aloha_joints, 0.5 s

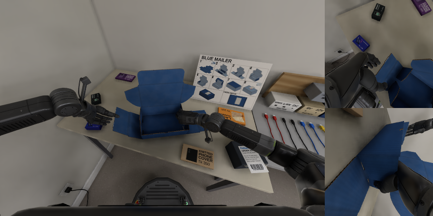R joints 37 49 -63 105 55 -22 -67, 490 -117 840, 79 9 -61, -13 99 -1, 0, tips 16 37 124, 26 49 125, 4 50 123, -12 49 122, -27 48 109. L joints 88 73 -98 125 69 -63 136, 410 246 947, 17 -68 -71, -37 -71 60, 62, tips 15 -8 124, 21 -85 126, 4 -85 125, -12 -86 121, -27 -89 109. Torso joints 320. Base. Head 0 49. Camera 76 2 1408, 65 0 -76, 0 -100 0
[1.537, 1.278, -1.716, 2.183, 1.203, -1.105, 2.371, 0.65, 0.015, -0.008, 0.124, 0.021, -0.085, 0.126, 0.004, -0.085, 0.125, -0.012, -0.086, 0.121, -0.027, -0.089, 0.109, 0.650, 0.854, -1.097, 1.837, 0.957, -0.388, -1.164, 0.00, 0.016, 0.037, 0.124, 0.026, 0.049, 0.125, 0.004, 0.050, 0.123, -0.012, 0.049, 0.122, -0.027, 0.048, 0.109, 0.320, 0.000, 0.000, 0.000, -0.002, 0.849]

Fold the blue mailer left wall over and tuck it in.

[1.584, 0.979, -1.676, 2.207, 1.149, -1.320, 2.688, 0.65, 0.015, -0.008, 0.124, 0.021, -0.085, 0.126, 0.004, -0.085, 0.125, -0.012, -0.086, 0.121, -0.028, -0.090, 0.109, 0.625, 0.832, -1.097, 1.810, 0.914, -0.369, -1.174, 0.00, 0.018, 0.066, 0.112, 0.019, 0.036, 0.118, 0.004, 0.046, 0.122, -0.012, 0.045, 0.120, -0.027, 0.048, 0.108, 0.322, 0.000, 0.000, 0.000, 0.000, 0.848]
